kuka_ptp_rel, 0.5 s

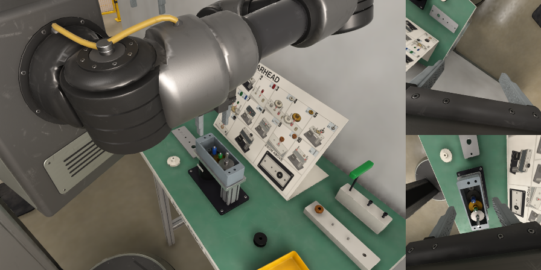R joints 97 24 -113 125 -70 -5 -58, 412 -171 1047, 0 0 -100, 91 -41 0, 74. L joints 118 18 -110 81 -84 27 150, 582 188 1257, 0 0 -100, 0 100 0, 110. Torso joints 894. Base. Camera -93 -473 1554, 61 41 -68, 55 -83 0

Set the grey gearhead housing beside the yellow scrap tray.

R: PTP_REL {A1 -4.57, A2 3.78, A3 -3.31, A4 1.07, A5 1.79, A6 -6.70, A7 -3.35}
L: PTP_REL {A1 -0.08, A2 0.08, A3 0.00, A4 0.09, A5 0.07, A6 -0.09, A7 0.04}
